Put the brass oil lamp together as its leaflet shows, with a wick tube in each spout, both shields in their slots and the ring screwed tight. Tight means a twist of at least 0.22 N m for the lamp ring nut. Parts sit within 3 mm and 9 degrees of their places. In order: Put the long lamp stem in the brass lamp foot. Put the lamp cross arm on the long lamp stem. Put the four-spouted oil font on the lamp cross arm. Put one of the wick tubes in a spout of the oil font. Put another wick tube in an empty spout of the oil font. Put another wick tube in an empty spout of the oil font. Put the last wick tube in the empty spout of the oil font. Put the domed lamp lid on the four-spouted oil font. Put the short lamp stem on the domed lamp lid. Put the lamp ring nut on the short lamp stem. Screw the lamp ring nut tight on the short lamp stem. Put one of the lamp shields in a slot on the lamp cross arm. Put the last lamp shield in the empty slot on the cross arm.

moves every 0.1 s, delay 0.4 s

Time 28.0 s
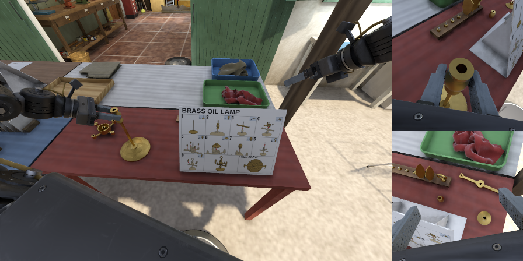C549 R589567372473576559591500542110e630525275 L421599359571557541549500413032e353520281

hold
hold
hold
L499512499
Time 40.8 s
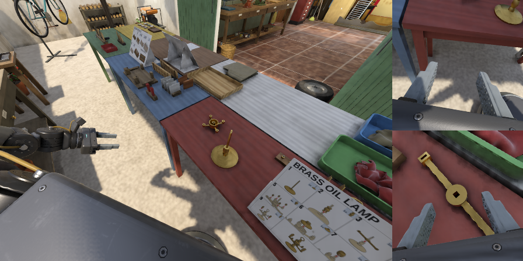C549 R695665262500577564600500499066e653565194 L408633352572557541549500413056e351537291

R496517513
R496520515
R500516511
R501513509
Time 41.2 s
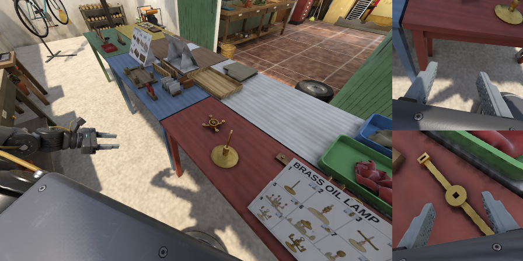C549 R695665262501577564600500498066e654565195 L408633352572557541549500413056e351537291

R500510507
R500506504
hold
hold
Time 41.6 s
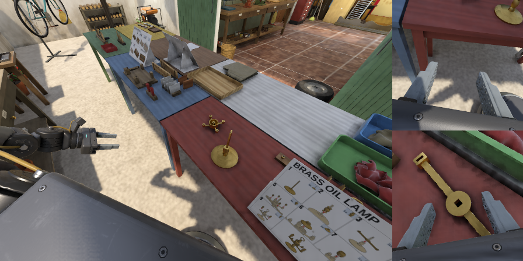C549 R694672267501577564600500498066e653570200 L408633352571557541549500413056e351537291

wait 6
R500499500500500500460
R500499500500500500460
R500500500500500500460
R500500500500500500460
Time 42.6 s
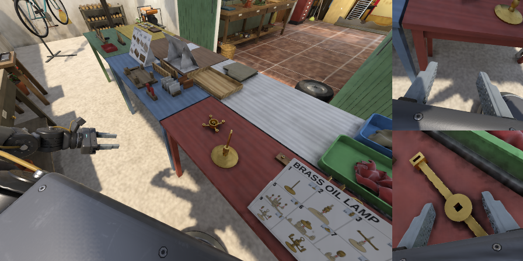C549 R694674269501577564600500498066e653573202 L408633352572557541549500413056e351537291

R500500500500500500465
hold
R499494500
R498484502
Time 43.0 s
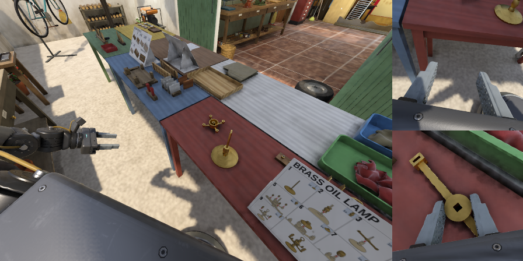C549 R694674269501577564600500498035e653572202 L408633352572557541549500413056e351537291

R495472508500500501500
R488465517500500503500
R481462527500501504500
R474464536500501506500
R469467542500501507500
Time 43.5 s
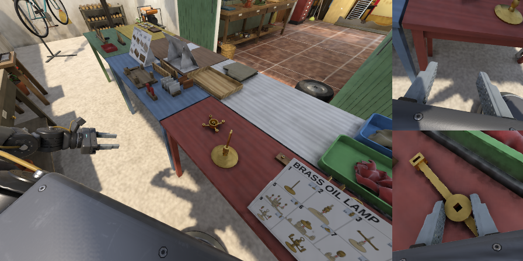C549 R693672269501577564600500498035e653571201 L408633352571557541549500413056e351537291

R467470543500500508500
R466471542499500507500
R465471542499501507500
R464471542499501507500
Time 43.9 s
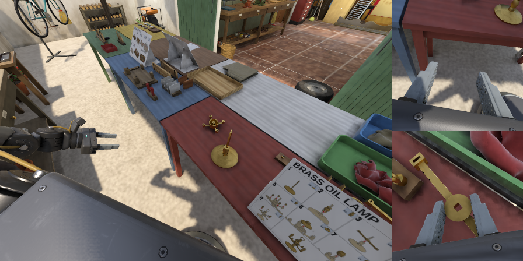C549 R687659278498577564600505497035e654563198 L408633352571557541549500413056e351537291

R462471542499500507500
R461472542499500506500e503494525
R461473541499500505500
R461473540499500504500
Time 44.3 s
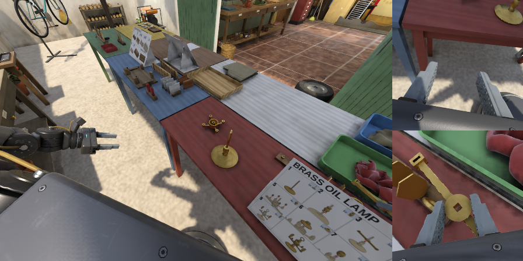C549 R674648294492578562599514495035e655561202 L408633352571557541549500413056e351537291

R461474538499499503500
R459476538498499503500
R457477537
R456477536498499502500
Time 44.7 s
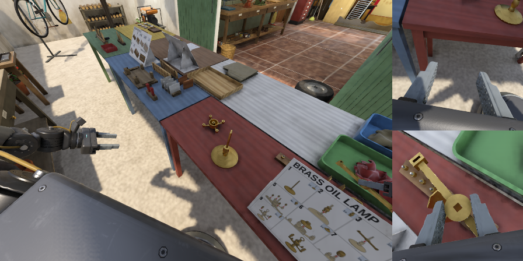C549 R659638310486578561597522494035e656559211 L408633352571557541549500413056e351538291

R455475534
R453474532498498501500e494488541
R451475530498498501500
R449476528498498500500
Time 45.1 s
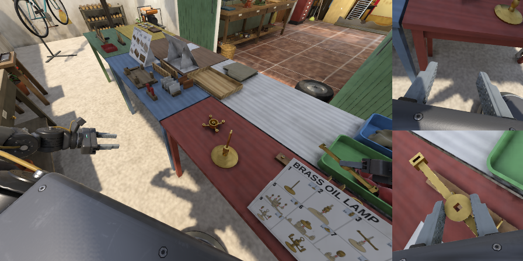C549 R644629325482579559596526494035e656558223 L408633352571557541549500413056e351538291

R446476527498498500500
R445476524498498499500
R444475521498497499500
R444476518499497499500
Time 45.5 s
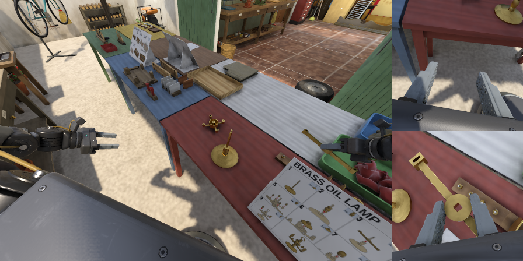C549 R626619337480580556596527496035e653553238 L408632352571557541549500413056e351537290

R443477515499497499500e477482541
R444481511499497497500e475481539
R444482509500497497500e472480539
R442488505501497496500
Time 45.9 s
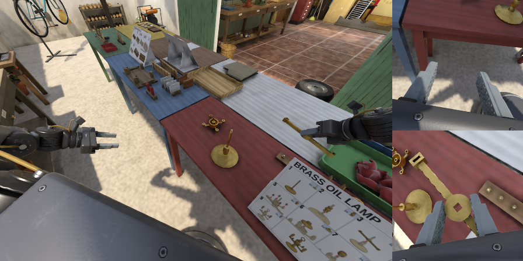C549 R605610346480582554597526497035e647548255 L408632352571557541549500413056e351537290

R441491503502496495500
R440501499504495493500
R441509498505495492500
R443517496507495492500
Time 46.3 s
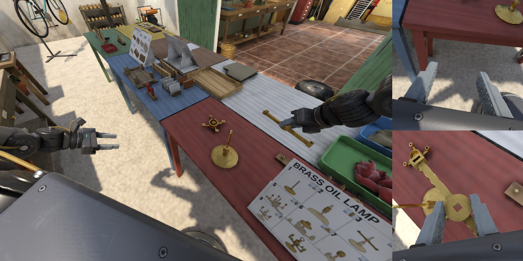C549 R584604352480583552597523501035e637543270 L408633352571557540549500413056e351538291

R448522495508495492500
R455524495508495493500e460510529
R462524496507496493500
R473519496505497495500
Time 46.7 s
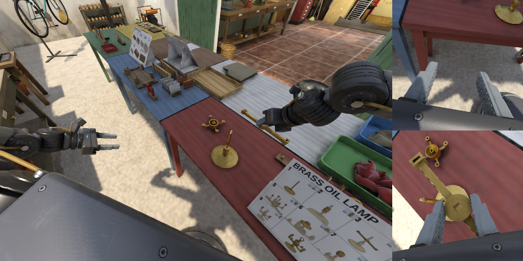C549 R561604352485582555599514507035e624540285 L408634352571557541549500413056e351538291

R486509497503498497500
hold
hold
hold
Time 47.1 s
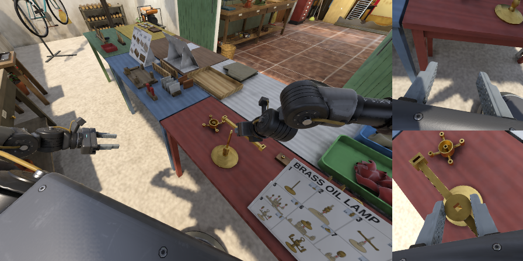C549 R545612351489578561599504513035e609544296 L408633352571557541549500413056e351538290

hold
hold
R497498512
R496498523
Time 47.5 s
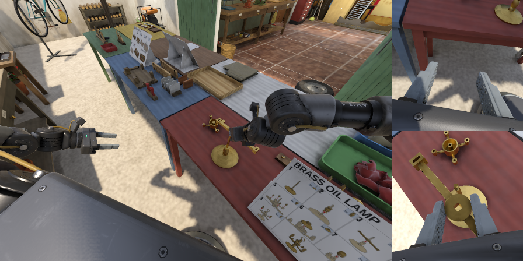C549 R539615350490577564599500515035e604545298 L408633352572557541549500413056e351537290

R496500528499501500500
R497502524
R498501514
R498500505
